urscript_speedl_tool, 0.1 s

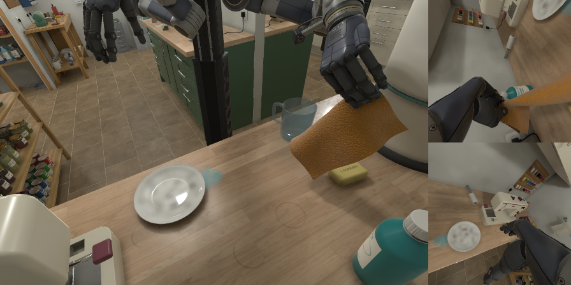R -208 121 495, 0 100 0, -33 0 -94, 96, tips 15 -12 123, 21 106 124, 4 106 125, -13 107 122, -28 104 102. L 243 214 340, 47 74 -48, 71 0 70, 0, tips 18 -33 123, 22 -49 125, 4 -44 124, -12 -47 122, -27 -49 109. Camera 487, -7 65 76, 99 10 0

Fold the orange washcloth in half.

speedl(in_tool([0.000, 0.000, 0.000, 0.00, 0.00, 0.00]), a=5) # right
rq_move(0) # right
set_thumb([0.000, 0.000, 0.000]) # right
set_index([0.000, 0.000, 0.000]) # right
set_middle([0.000, 0.000, 0.000]) # right
set_ring([0.000, 0.000, 0.000]) # right
set_little([0.000, 0.000, 0.000]) # right
speedl(in_tool([0.035, -0.050, 0.031, -0.06, 0.00, 0.23]), a=5) # left
rq_move(255) # left
set_thumb([0.000, 0.000, 0.000]) # left
set_index([0.000, 0.000, 0.000]) # left
set_middle([0.000, 0.000, 0.000]) # left
set_ring([0.000, 0.000, 0.000]) # left
set_little([0.000, 0.000, 0.000]) # left
